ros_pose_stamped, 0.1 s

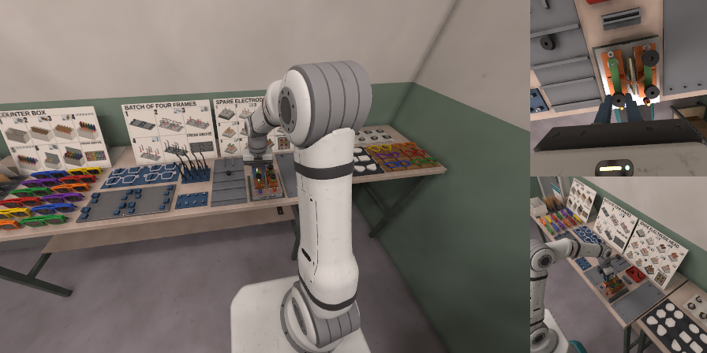R 537 73 100, 0 0 -100, -11 -99 0, 23. Base. Camera 4 136 616, 70 -12 -70, -17 -99 0
pose: {position: {x: 0.5374, y: 0.0732, z: 0.0995}, orientation: {x: -0.999, y: 0.053, z: 0.001, w: 0.001}}
gripper: {position: 0.0233}
base: {forward: 0.0000, left: 0.0000, turn_left: 0.000}

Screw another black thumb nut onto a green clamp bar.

pose: {position: {x: 0.5365, y: 0.0734, z: 0.0953}, orientation: {x: -0.999, y: 0.053, z: 0.001, w: 0.000}}
gripper: {position: 0.0173}
